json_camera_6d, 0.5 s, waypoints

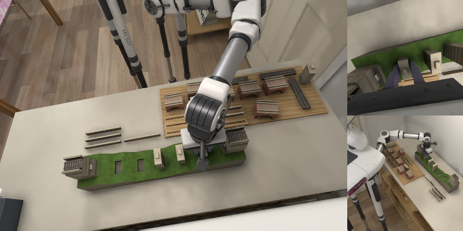R 89 104 595, 12 48 87, -98 18 4, 30. Base. Camera 670, -12 -47 -87
{"arm": {"position": [0.089, 0.104, 0.595], "rotation": [0.136, 0.856, -0.498, -0.983, 0.178, 0.036], "gripper": 0.030}, "base": [0.000, 0.000, 0.000]}

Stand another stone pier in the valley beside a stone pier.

{"arm": {"position": [0.085, 0.089, 0.568], "rotation": [0.136, 0.855, -0.500, -0.983, 0.177, 0.036], "gripper": 0.033}, "base": [0.000, 0.000, 0.000]}
